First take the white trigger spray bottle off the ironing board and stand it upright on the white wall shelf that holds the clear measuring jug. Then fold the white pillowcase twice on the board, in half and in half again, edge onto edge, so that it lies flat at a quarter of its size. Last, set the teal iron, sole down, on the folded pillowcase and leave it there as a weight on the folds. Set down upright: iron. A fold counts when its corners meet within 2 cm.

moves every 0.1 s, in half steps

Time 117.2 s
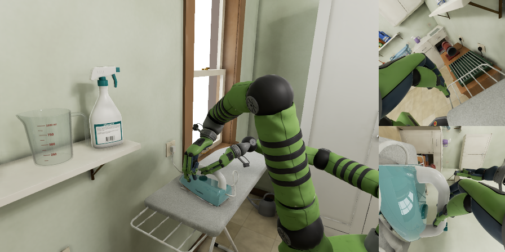C516 R519622492415549519469482407037t515514648i524565644m506566645e666614507 L505605441493599488562514578009t517477647i515438644m506466584e547521381

Rt500482497i499519499m500517498
Rt500488497i499511499m500511498
Rt500496498
R505486495t500502500i500498500
R509472492t500504500m500499500
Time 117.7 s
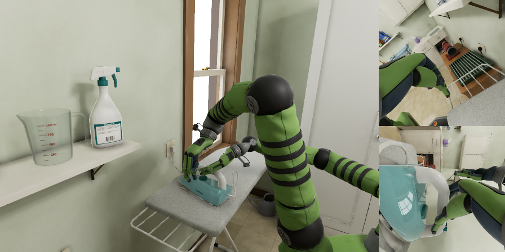C516 R519621491415549519469482407063t515501645i524579644m506579643e666614507 L505605441493599488562514578009t517477647i515438644m506466584e547521381

R514450488
R520430485
R530418483
R540414485
R561414490
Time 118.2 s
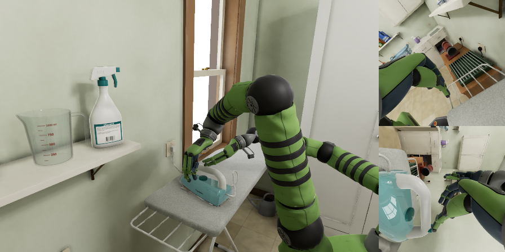C516 R524608489415549519469482407059t515505646i524578644m506578643e669605507 L505605441493599488562514578009t517477647i515438644m506466584e547521381

R584414495t500498500
R603416500
R614418502e595464511
R612424502e592470507
R604430502e586478504
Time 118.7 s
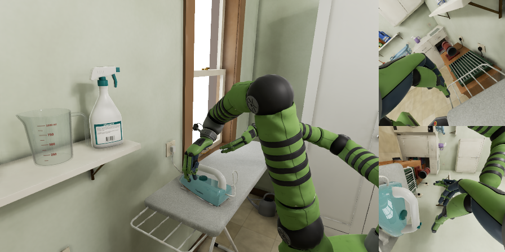C516 R543593489415549519469482407061t515503646i524578644m506578643e685596509 L505605441493599488562514578009t517477647i515438644m506466584e547520381

R585442502
R565456502
R540472500
hold
hold
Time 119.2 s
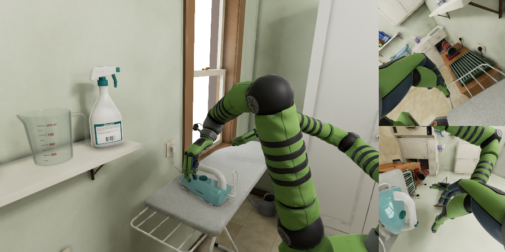C516 R553586490415549519469482407061t515503646i524578644m506578643e695593509 L505605441493599488562514578009t517477647i515438644m506466584e547521381

hold
hold
hold
hold
R502500500
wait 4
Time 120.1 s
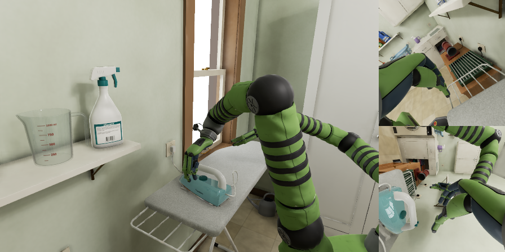C516 R553586490415549519469482407061t515503646i524578644m506578643e695593509 L505605441493599488562514578009t517477647i515438644m506466584e547521381

hold
hold
hold
hold
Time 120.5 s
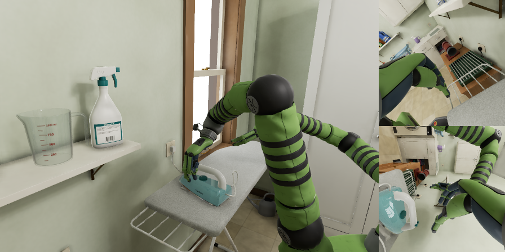C516 R553586490415549519469482407061t515503646i524578644m506578643e695593509 L505605441493599488562514578009t517477647i515438644m506466584e547521381

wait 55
Lm500500499
hold
hold
hold
hold
hold
hold
hold
hold
hold
Lm500499500
hold
hold
hold
hold
hold
hold
hold
hold
hold
hold
hold
hold
Lm500500501
Lt499504498
hold
hold
hold
hold
hold
hold
hold
hold
hold
hold
hold
Lt498506499
Lm500500499
hold
hold
Lt499504499
hold
hold
hold
Lm500500501
hold
hold
hold
hold
hold
hold
hold
Lt499504498
hold
hold
hold
hold
hold
hold
hold
hold
hold
hold
hold
hold
hold
hold
hold
hold
hold
hold
hold
Lt499506499
done
